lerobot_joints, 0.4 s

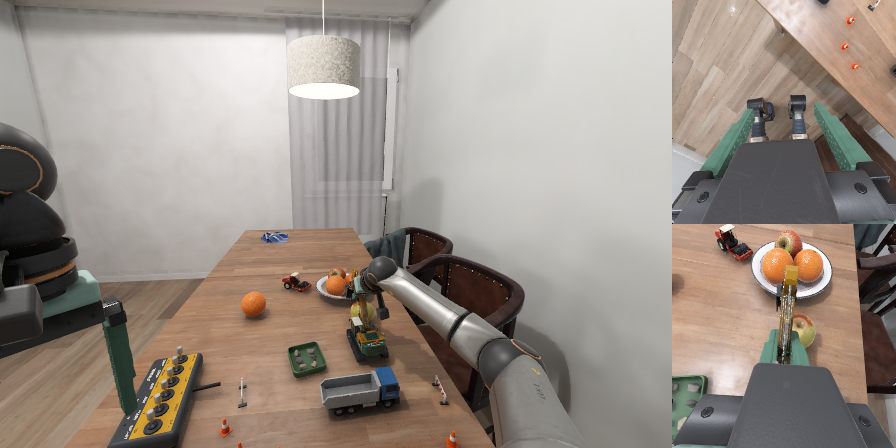R joints 32 73 -13 74 -133 60 -150, 516 -697 872, 59 -47 -66, -62 -78 0, 13. L joints 117 -7 -79 59 -69 109 -108, 405 -71 1037, 0 0 -100, 0 -100 0, 80. Torso joints 202. Camera 99 -73 1273, 61 -75 -24, -78 -63 0
{"right_j1.pos": 31.7, "right_j2.pos": 72.9, "right_j3.pos": -13.4, "right_j4.pos": 73.6, "right_j5.pos": -132.7, "right_j6.pos": 60.2, "right_j7.pos": -150.3, "right_grip.pos": 16, "left_j1.pos": 117.2, "left_j2.pos": -6.8, "left_j3.pos": -79.0, "left_j4.pos": 59.4, "left_j5.pos": -69.4, "left_j6.pos": 109.3, "left_j7.pos": -107.5, "left_grip.pos": 100, "t1.pos": 201.6}

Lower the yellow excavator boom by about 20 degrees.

{"right_j1.pos": 34.8, "right_j2.pos": 71.6, "right_j3.pos": -14.5, "right_j4.pos": 71.1, "right_j5.pos": -131.6, "right_j6.pos": 61.0, "right_j7.pos": -154.4, "right_grip.pos": 0, "left_j1.pos": 117.2, "left_j2.pos": -6.8, "left_j3.pos": -79.1, "left_j4.pos": 59.3, "left_j5.pos": -69.4, "left_j6.pos": 109.3, "left_j7.pos": -107.6, "left_grip.pos": 100, "t1.pos": 201.5}
